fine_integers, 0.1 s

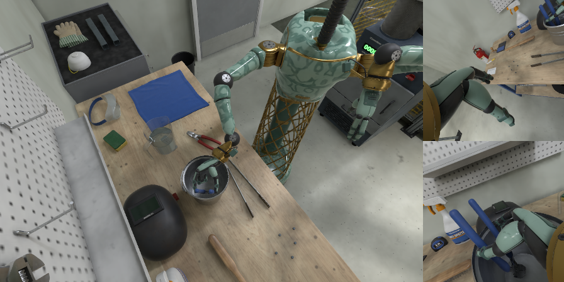R 623 -306 161, 88 22 -42, 24 -97 0, 39, tips 14 3 105, 12 71 105, 6 38 53. L 377 95 339, 0 0 -100, -100 0 0, 81, tips 13 10 103, 18 -89 104, 3 -89 105. Camera 857 -205 906, -49 -15 -86, -24 97 -3
62304,-30625,16143,-25286,-3026,-16074,3860,1371,325,10453,1164,7089,10533,556,3801,5287,37697,9502,33851,22222,-22207,-36,8060,1270,1026,10333,1783,-8897,10428,347,-8946,10526

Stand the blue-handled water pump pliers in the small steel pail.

62273,-30676,16121,-25294,-3016,-16069,4250,1371,25,10453,1164,7489,10533,556,3803,5278,37676,9486,33866,22222,-22209,-46,8060,1268,1026,10333,1784,-8897,10429,347,-8945,10527
